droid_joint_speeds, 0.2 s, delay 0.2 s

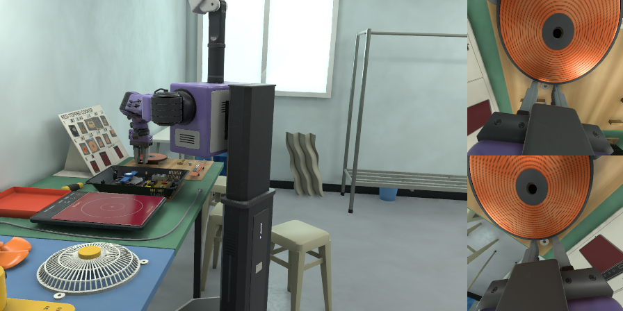R joints 94 12 43 37 -25 -81 -131, 671 -228 30, 0 1 -100, 19 98 1, 30. L joints 89 -18 64 39 -46 -87 7, 547 -117 30, 0 0 -100, -96 -30 -1, 30. Torso joints 734. Base. Camera -865 1298 510, 52 -82 -22, -84 -54 4

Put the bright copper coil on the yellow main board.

[0.00, 0.00, 0.00, 0.00, 0.00, 0.00, 0.00, 1.00, 0.00, 0.00, 0.00, 0.00, 0.00, 0.00, 0.00, 1.00, 0.000, 0.000, 0.000, 0.00]
